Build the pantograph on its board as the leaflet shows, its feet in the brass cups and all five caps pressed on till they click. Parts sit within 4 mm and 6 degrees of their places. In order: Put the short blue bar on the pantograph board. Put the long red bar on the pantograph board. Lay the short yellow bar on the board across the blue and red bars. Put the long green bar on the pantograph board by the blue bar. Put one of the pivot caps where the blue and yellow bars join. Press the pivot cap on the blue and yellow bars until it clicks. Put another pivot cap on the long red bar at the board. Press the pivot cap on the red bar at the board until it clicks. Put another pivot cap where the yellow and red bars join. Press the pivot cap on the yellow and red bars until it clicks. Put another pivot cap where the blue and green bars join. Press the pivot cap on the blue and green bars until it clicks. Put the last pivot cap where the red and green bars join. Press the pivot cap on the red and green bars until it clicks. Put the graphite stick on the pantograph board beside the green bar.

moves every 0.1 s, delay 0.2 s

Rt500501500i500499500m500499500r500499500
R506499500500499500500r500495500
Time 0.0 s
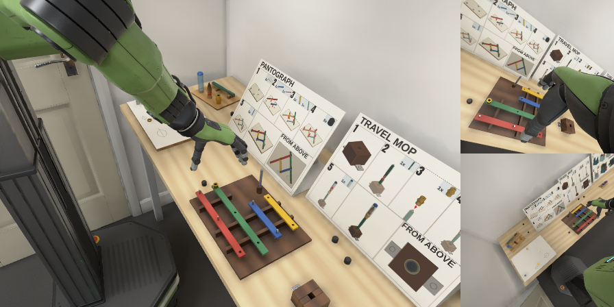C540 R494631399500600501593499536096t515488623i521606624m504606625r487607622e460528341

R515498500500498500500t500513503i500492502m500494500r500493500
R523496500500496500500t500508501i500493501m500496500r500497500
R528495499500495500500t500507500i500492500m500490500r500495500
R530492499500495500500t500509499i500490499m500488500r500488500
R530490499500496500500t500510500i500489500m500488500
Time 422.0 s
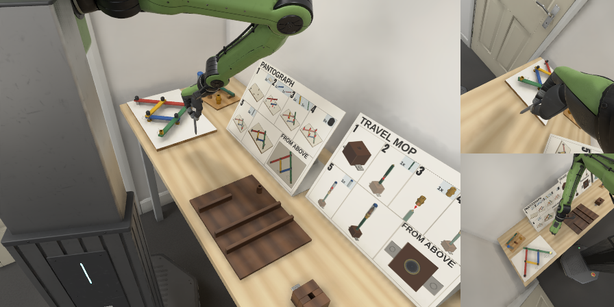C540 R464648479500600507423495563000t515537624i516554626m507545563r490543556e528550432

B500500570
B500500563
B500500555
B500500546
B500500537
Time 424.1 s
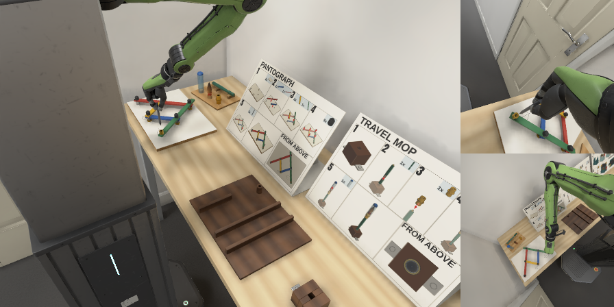C540 R435650492497600507406495534000t515537624i516554626m507545563r490543556e510551467

hold
R500502500
R500508500e500508500
R499514500e500514500
R499516500e500516501
R499511500
hold
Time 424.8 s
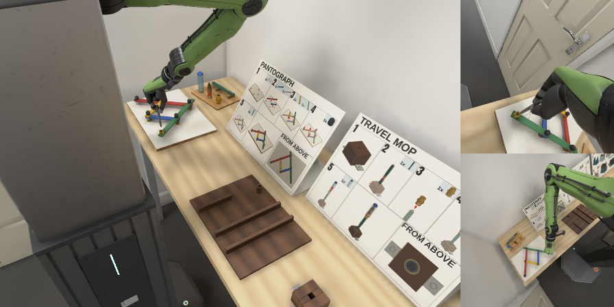C540 R435654492497600507406495534000t515537624i516554626m507545563r490543556e510556467

hold
hold
hold
hold
R500502500
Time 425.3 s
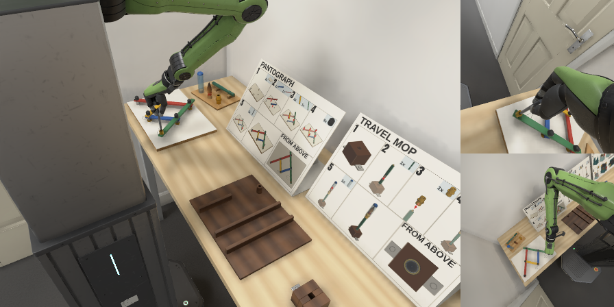C540 R435656492497600507406495534000t515537624i516554626m507545563r490543556e510557467

R500507500e500507500
R500512500e500512500
R500512500e500512501
hold
R499501500
hold
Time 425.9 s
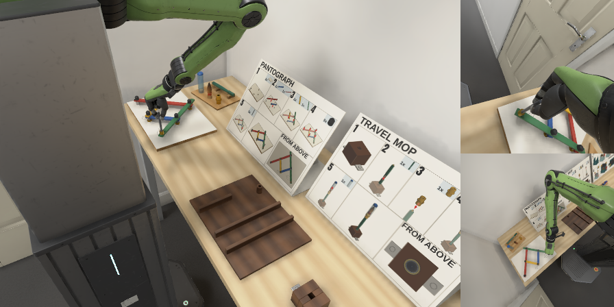C540 R435660492497600507406495534000t515537624i516554626m507545563r490543556e510562467

hold
hold
R500501500
R500505500e500504500
R500510500e500510500
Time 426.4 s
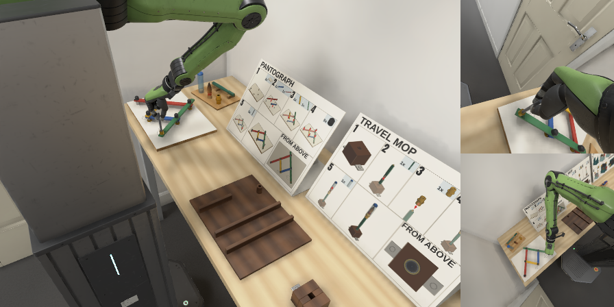C540 R435660492497600507406495534000t515537624i516554626m507545563r490543556e510562467

R500514500e500514500
R500511500
hold
hold
hold
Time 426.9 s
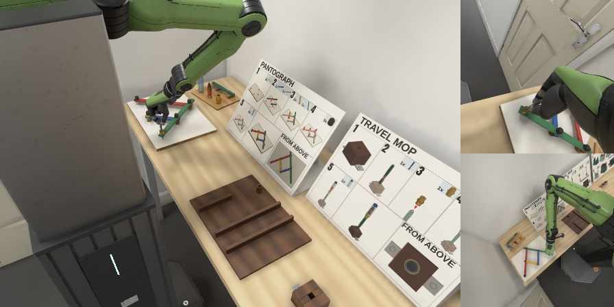C540 R435665492497600507406495534000t515537624i516554626m507545563r490543556e510567467

hold
hold
R500501500
R500502500
hold
hold
